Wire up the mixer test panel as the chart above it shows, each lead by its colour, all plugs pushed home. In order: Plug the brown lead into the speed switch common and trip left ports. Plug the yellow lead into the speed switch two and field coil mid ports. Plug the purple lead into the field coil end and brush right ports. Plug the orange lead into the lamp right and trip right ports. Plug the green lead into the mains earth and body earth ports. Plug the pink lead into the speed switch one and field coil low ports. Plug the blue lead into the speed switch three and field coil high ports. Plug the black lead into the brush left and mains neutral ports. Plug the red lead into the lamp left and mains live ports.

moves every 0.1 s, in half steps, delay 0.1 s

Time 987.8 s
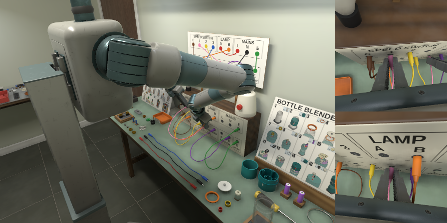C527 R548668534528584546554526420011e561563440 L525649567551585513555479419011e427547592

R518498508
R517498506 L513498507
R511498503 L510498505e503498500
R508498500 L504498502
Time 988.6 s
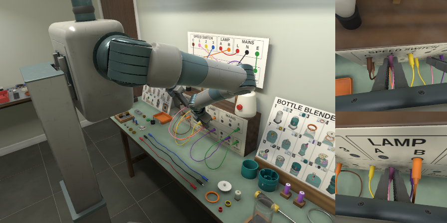C527 R548668534528584547554526420011e561563440 L525649567551585513555479419011e427546593

hold
R502498496500500500516 L497498497500500500516
hold
hold
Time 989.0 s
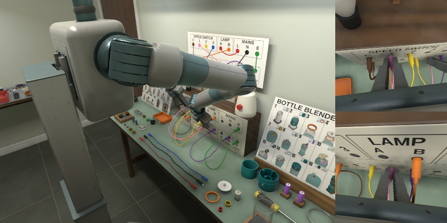C527 R548668534528584547554526420013e561563440 L525649567552585513555479419013e426547593

hold
hold
R496490493 L496492496
R492480486 L492486494
R485460476500504500500 L479474492500494500500
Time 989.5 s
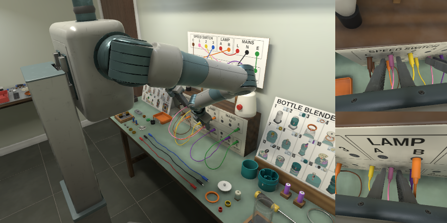C527 R548668534528584547554526420027e561563440 L525649567552585513555479419027e426546593

R478440465499510499500 L462466489501490501500
R472422452497522500500e516458499 L442468486501478504500
R468412442493534501500 L430480484501468504500
R468414428493542501500 L420496485500458506500e483518499
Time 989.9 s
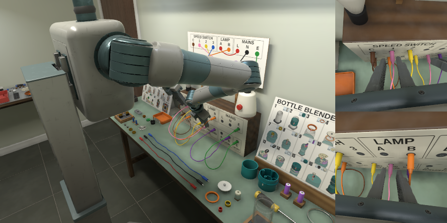C527 R545660529531584545550525417027e564558438 L519644566550585516560480422027e422545594

R470424416491544503500 L417508485501456507500e492524497
R475448400490546501500 L417516485501454507500e497530494
R481470389490546501500 L418520483504456507500e499538493
R485494382490546501500 L418522483503456506500e503540489
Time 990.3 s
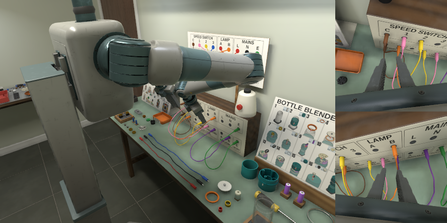C527 R540646515539586532527522406027e566553437 L505645564541587528578483440027e418549593

R491512379490546501500 L420524485503456506500
R492522381490546501500 L418524486501454507500
R494528380490546501500 L418526486501454507500
R495528381492546500500 L418524486503454509500e506538489
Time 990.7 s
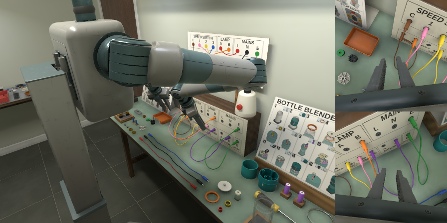C527 R538647495545588516501517401027e567557432 L491649562529588539592486463027e418556592

R494528380492546500500 L418524483503456509500e506536489
R494528380490546501500 L420524485503456509500e505536487
R494526382491546503500 L418526486501456507500e496536487
R494526382491546503500 L421530486501454507500e495538486
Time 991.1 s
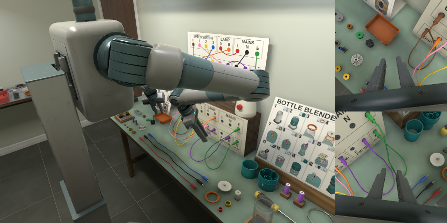C527 R537652475546589499474512404027e568565425 L477653560513588545599491489027e418563590

R492528384490544501500e507516455 L424536486501454507500e495540486
R494534385490544501500e507510458 L430546487501454507500e498544483
R496544391492544500500e504518452 L437556488503456509500e501546480
R494562404491546503500 L451566491503456506500e505550476
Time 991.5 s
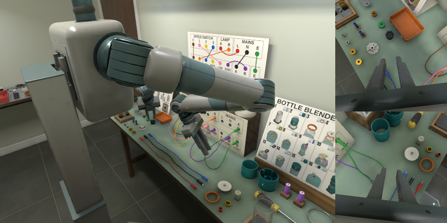C527 R537657455543589482449507414027e569569416 L463660558497588547598495517027e416569587

R495578419491546503500 L463572493503456506500e511550473
R496588443491544503500 L478572494503456506500
R498586466492542500500 L487566495501458507500
R499570487494532500500 L494550497500466506500
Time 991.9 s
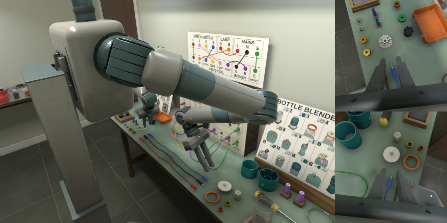C527 R536670440534588466427502431027e567577407 L456672556481587545591498542027e417578583

R499548496497522500500 L497534497500478503500
R499524499 L499518499
R497510497500504500500 L500506497500496500500
hold
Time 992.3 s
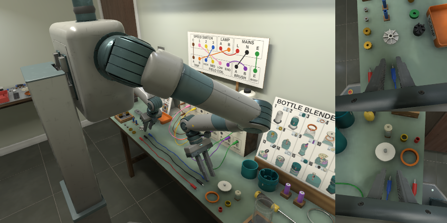C527 R536680439528586459417500444027e563583407 L456680556471586541583501556027e420583580

hold
hold
R497506503 L500506497
R496514507 L502514493
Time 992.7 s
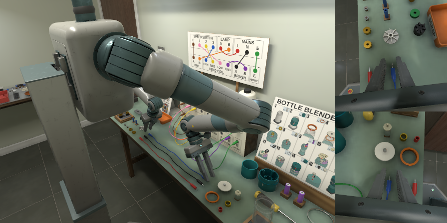C527 R536680439528586458417500444027e563584407 L456680556471586541582501557027e420583580

R490524512 L508524485
R487528518 L512528481501502499500
R481526523 L516526474
R479518528 L518518469
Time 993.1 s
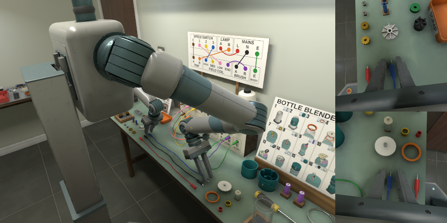C527 R534684441528586458417500444027e561586409 L457684554471586542583500556027e421586578

R482510525 L516510474e515522481
R487504518 L512504481e509518486
L506502489
R494500503
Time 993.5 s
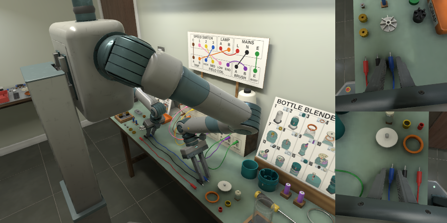C527 R532686446528586458417500444027e558588414 L460686550472586542583500556027e424590574

hold
hold
L499498499
R500500497500498500473 L499498499500500500473
hold
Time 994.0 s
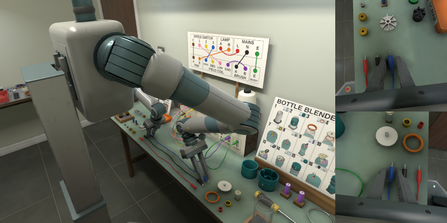C527 R531686446528586458417500444026e558589414 L460687550472586542583500556027e424591574

hold
hold
hold
hold
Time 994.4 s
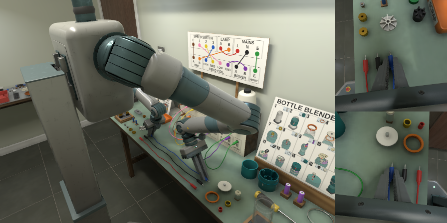C527 R531686446529586459418500443011e558589414 L460687550472586542583500556012e424591574

R499498499 L499496499
R499490499 L500490497
R497480500 L502480496
R496458504503494500500 L502464493499508499500
R494438511503486500500 L506448492499516496500
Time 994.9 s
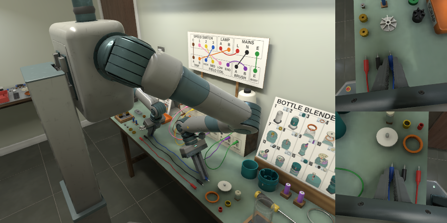C527 R531685446529587459418500443011e558588414 L461685550472586542583500556012e424590574

R494420522504474499500 L510432490497526491500
R492414535504466499500 L519424491498534489500
R491418552504462499500 L530422494498540486500e493454528
R492426565504460499500 L538424497498542486500e498450530
